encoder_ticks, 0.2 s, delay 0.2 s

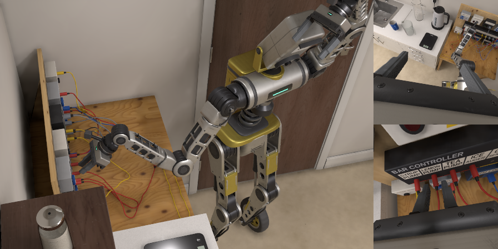R joints 3 33 107 103 -12 -89 -6, -86 -742 174, -23 -67 -71, -95 32 0, 24. L joints 155 1 -85 37 -22 93 -25, 273 -104 735, 4 -75 -67, -99 6 -12, 110. Torso joints 473. Base. Camera 1101 -1117 1646, -57 40 -71, 54 84 5
2084,2426,3270,3224,1915,1041,1982,24,3812,2055,1077,2469,1798,3103,1766,110,473,0,0,2048

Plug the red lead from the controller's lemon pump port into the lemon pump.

2133,2354,3171,3460,1771,901,2068,24,3812,2055,1077,2469,1798,3104,1766,110,473,0,0,2048
